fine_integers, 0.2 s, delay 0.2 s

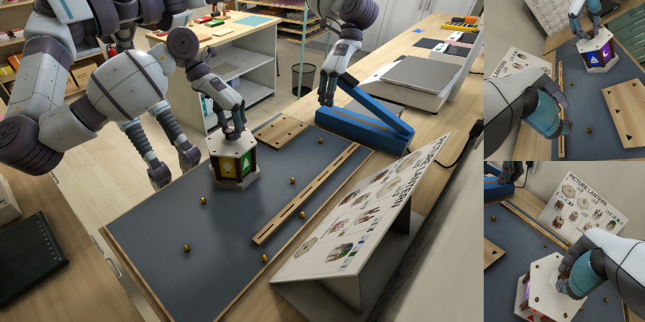R 666 -37 176, 2 0 -100, 99 10 2, 16, tips 22 37 153, 30 72 154, 5 76 155. L 790 275 194, 0 0 -100, -27 96 0, 26, tips 21 -34 153, 30 -81 154, 6 -81 154. Base. Camera 1161 -437 610, -57 49 -66, 70 71 -7
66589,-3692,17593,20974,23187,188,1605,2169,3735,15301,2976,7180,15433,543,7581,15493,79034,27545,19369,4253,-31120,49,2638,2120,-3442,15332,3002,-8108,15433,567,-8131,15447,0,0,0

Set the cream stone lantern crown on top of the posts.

66584,-3687,17062,20970,23183,186,109,2192,5736,14702,2944,6149,15039,630,6536,15044,79025,27545,19375,4252,-31120,48,2635,2127,-3414,15356,3004,-8101,15500,562,-8059,15449,-6,-5,-1
